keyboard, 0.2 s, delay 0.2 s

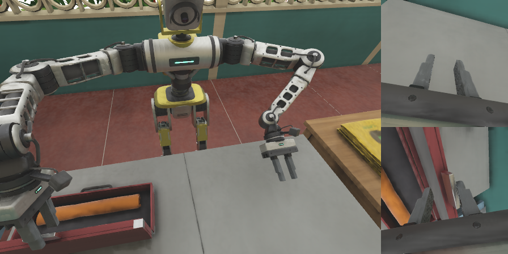R -300 422 73, 7 88 -46, 14 -47 -87, 39. L 340 541 260, 19 39 -90, -98 0 -20, 34. Base. Camera 646, 1 75 66, 100 -2 0

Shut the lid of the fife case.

R> a6 f7 w35 k3 l1 x14
